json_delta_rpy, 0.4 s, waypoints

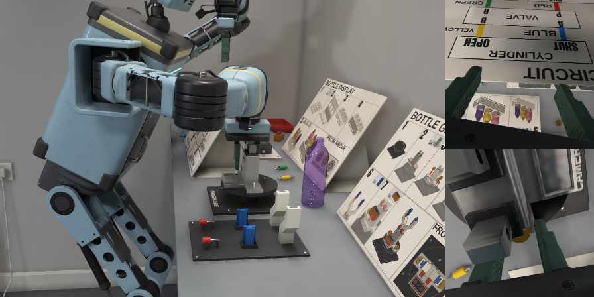R 384 -186 77, 0 0 -100, -99 -16 0, 33. L 299 123 333, 0 -1 -100, -3 100 -1, 83. Base. Camera 401 -1239 425, -7 96 -28, 100 8 3

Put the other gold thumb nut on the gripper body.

{"right": {"position": {"x": -22.0, "y": -11.8, "z": 86.5}, "rotation": {"roll": 3.2, "pitch": -0.7, "yaw": -0.1}}, "left": {"position": {"x": 100.7, "y": 100.2, "z": -58.3}, "rotation": {"roll": -6.2, "pitch": -0.3, "yaw": 10.9}, "grip": 0.40}}
